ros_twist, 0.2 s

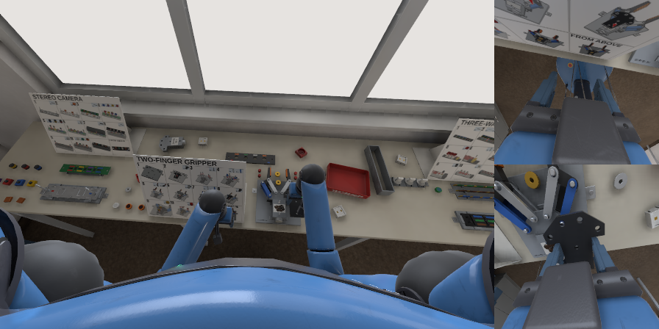R 399 -193 101, 0 1 -100, -5 -100 -1, 56. L 305 108 101, 0 0 -100, -5 -100 0, 72. Base. Camera 98 2 886, 51 1 -86, 2 -100 0

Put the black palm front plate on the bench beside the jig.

right_twist: {linear: {x: -0.037, y: -0.227, z: -0.003}, angular: {x: 0.00, y: 0.00, z: 0.00}}
right_gripper: {position: 0.047}
left_twist: {linear: {x: 0.000, y: 0.000, z: 0.000}, angular: {x: 0.00, y: 0.00, z: 0.00}}
left_gripper: {position: 0.072}
cmd_vel: {linear: {x: 0.000, y: 0.000}, angular: {z: 0.00}}
